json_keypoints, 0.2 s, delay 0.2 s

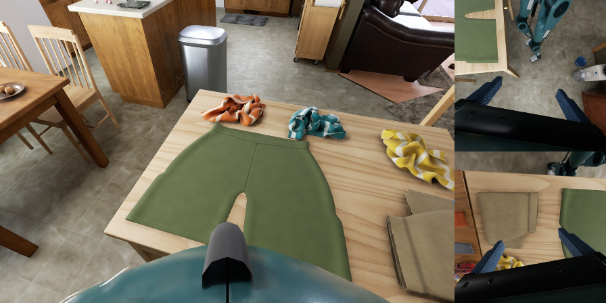R 300 -479 1074, 0 0 -100, 0 100 0, 110. L 276 496 1095, -19 -41 -89, -83 55 -8, 110. Base. Head 0 48. Camera 108 1 1421, 67 0 -74, 0 -100 0
{"right": {"points": [300.2, -478.4, 1193.9, 300.1, -543.5, 1073.9, 300.2, -413.5, 1073.9]}, "left": {"points": [299.2, 545.6, 1201.3, 222.3, 531.7, 1089.4, 330.2, 460.0, 1099.6]}, "base": [0.0, 0.0, 0.000], "head": [0.001, 0.837]}

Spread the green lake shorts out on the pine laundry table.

{"right": {"points": [300.0, -478.9, 1193.8, 299.9, -543.9, 1073.8, 300.0, -413.9, 1073.7]}, "left": {"points": [299.2, 545.1, 1201.9, 222.3, 531.3, 1090.0, 330.3, 459.6, 1100.2]}, "base": [3.8, 1.9, 0.006], "head": [0.002, 0.837]}
